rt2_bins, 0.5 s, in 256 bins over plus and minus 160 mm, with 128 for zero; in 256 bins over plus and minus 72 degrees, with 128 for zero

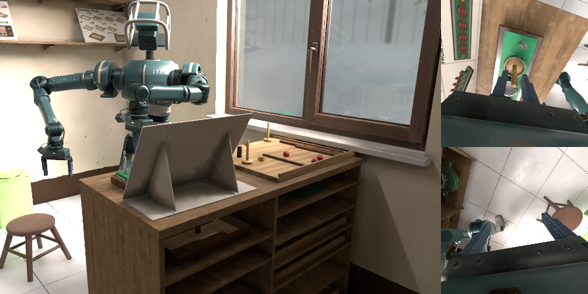R 281 -380 683, 0 0 -100, 0 -100 0, 110. L 601 120 898, 0 0 -100, -65 -76 0, 28. Base. Camera 1850 527 1244, -96 -9 -25, -10 99 2

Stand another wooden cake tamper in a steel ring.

0 128 128 128 128 128 128 0 128 128 146 128 128 128 190 128 128 128
